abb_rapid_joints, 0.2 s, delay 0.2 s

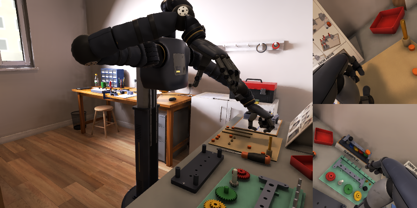R joints 106 89 -86 124 -100 77 -144, 448 -376 314, 0 0 -100, 100 0 0, 96, tips 15 -12 123, 21 106 124, 4 106 125, -13 107 122, -28 104 102. L joints 55 27 -78 105 22 -80 77, 536 42 52, 4 -5 -100, -100 0 -4, 15, tips 17 -26 106, 17 -68 108, 6 -44 74, -10 -40 66, -21 -39 59. Torso joints 727. Base. Camera 646 -942 388, -57 79 -22, 81 59 0
T_ROB_R: MoveAbsJ [106.1,88.7,-85.5,124.1,-99.7,76.8,-143.5], vmax, fine, tool0;
T_ROB_R: g_MoveTo 96.0;
T_ROB_R: Set_thumb [15.0,-12.0,123.1];
T_ROB_R: Set_index [21.1,105.7,124.2];
T_ROB_R: Set_middle [4.0,106.2,125.3];
T_ROB_R: Set_ring [-12.5,106.7,121.6];
T_ROB_R: Set_little [-28.1,104.4,102.2];
T_ROB_L: MoveAbsJ [55.4,27.4,-78.3,105.0,22.1,-79.7,77.1], vmax, fine, tool0;
T_ROB_L: g_MoveTo 14.7;
T_ROB_L: Set_thumb [16.9,-26.1,105.9];
T_ROB_L: Set_index [17.0,-67.9,108.2];
T_ROB_L: Set_middle [6.4,-43.6,74.3];
T_ROB_L: Set_ring [-9.7,-40.3,66.2];
T_ROB_L: Set_little [-21.5,-39.4,59.0];
Set_torso [726.6];
Set_base [0.0,0.0,0.0];

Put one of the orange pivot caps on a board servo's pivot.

T_ROB_R: MoveAbsJ [106.0,88.8,-85.6,124.2,-99.9,76.6,-143.4], vmax, fine, tool0;
T_ROB_R: Set_thumb [14.9,-11.9,123.1];
T_ROB_L: MoveAbsJ [54.1,11.9,-82.4,94.6,16.4,-84.7,80.9], vmax, fine, tool0;
T_ROB_L: g_MoveTo 15.3;
T_ROB_L: Set_thumb [17.0,-26.0,105.9];
T_ROB_L: Set_index [17.0,-68.6,108.6];
T_ROB_L: Set_middle [6.4,-43.7,74.5];
T_ROB_L: Set_ring [-9.7,-40.4,65.6];
T_ROB_L: Set_little [-21.6,-39.4,58.5];
Set_torso [728.1];
